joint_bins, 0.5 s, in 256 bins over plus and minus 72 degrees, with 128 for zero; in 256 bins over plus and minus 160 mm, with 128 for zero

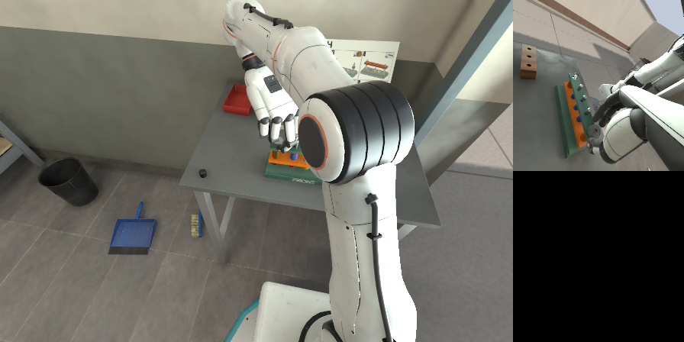R joints -31 29 69 -81 161 92, 514 207 134, 0 0 -100, -71 -70 0, 36, tips 21 38 176, 33 95 178, 8 96 178, -14 58 92, -30 55 83. Torso joints 376. Base. Camera 16 172 597, 62 12 -78, 19 -98 0

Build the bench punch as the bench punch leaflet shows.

123 122 132 122 120 112 68 128 128 128 128 128 128 128 128 128 128 127 129 128 128 129 128 128 128 128
